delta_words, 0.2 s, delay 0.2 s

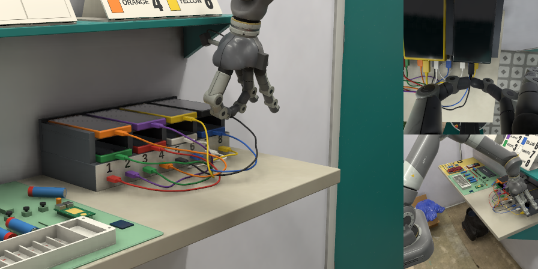R 54 253 1323, -16 97 19, 67 -3 74, 0, tips 0 -12 160, 30 121 160, 0 8 162, -30 119 162. Camera 352, 0 22 98, 100 1 0

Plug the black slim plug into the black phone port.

R left 9 up 2 away 9 tipaway 0t500503498i500500499m500495497r500502498
